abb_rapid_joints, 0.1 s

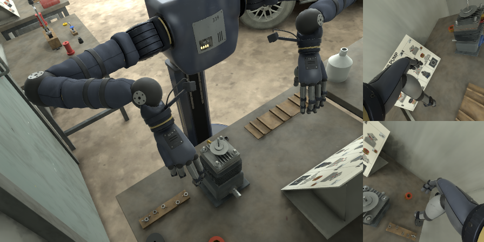R joints 126 80 -117 126 72 -68 49, 477 -329 303, 1 0 -100, 100 0 1, 62, tips 15 8 125, 24 85 125, 7 85 125, -10 40 66, -22 39 60. L joints 88 54 -86 132 64 -66 49, 441 108 252, 0 0 -100, -82 57 0, 96, tips 15 14 122, 21 -109 123, 4 -109 124, -13 -109 121, -28 -107 100. Torso joints 698. Base. Camera 832 -457 894, -63 25 -74, 52 84 -16
T_ROB_R: MoveAbsJ [125.8,80.2,-116.6,125.9,72.4,-67.5,49.4], vmax, fine, tool0;
T_ROB_R: g_MoveTo 62.1;
T_ROB_R: Set_thumb [14.8,8.0,124.6];
T_ROB_R: Set_index [24.1,84.9,125.2];
T_ROB_R: Set_middle [6.5,85.3,125.4];
T_ROB_R: Set_ring [-10.2,40.3,65.8];
T_ROB_R: Set_little [-21.6,39.3,59.5];
T_ROB_L: MoveAbsJ [88.2,54.0,-86.0,132.3,64.2,-66.2,48.6], vmax, fine, tool0;
T_ROB_L: g_MoveTo 96.0;
T_ROB_L: Set_thumb [15.3,14.4,121.7];
T_ROB_L: Set_index [21.3,-108.5,123.1];
T_ROB_L: Set_middle [3.7,-108.9,123.9];
T_ROB_L: Set_ring [-12.8,-109.4,120.8];
T_ROB_L: Set_little [-27.9,-106.8,100.0];
Set_torso [698.0];
Set_base [0.0,0.0,0.0];

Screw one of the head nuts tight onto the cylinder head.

T_ROB_R: MoveAbsJ [126.4,81.2,-116.3,127.0,72.3,-68.3,49.5], vmax, fine, tool0;
T_ROB_R: g_MoveTo 61.7;
T_ROB_R: Set_thumb [15.0,7.8,124.7];
T_ROB_R: Set_index [23.2,84.8,125.2];
T_ROB_R: Set_middle [5.9,85.7,125.7];
T_ROB_R: Set_ring [-10.3,40.4,65.4];
T_ROB_R: Set_little [-21.4,39.3,59.5];
T_ROB_L: MoveAbsJ [88.4,54.3,-85.8,133.5,63.9,-66.7,49.4], vmax, fine, tool0;
T_ROB_L: Set_thumb [15.4,14.5,121.7];
T_ROB_L: Set_index [21.4,-108.5,123.2];
T_ROB_L: Set_ring [-12.8,-109.6,120.7];
T_ROB_L: Set_little [-28.1,-107.2,99.4];
Set_base [-25.0,0.0,0.0];
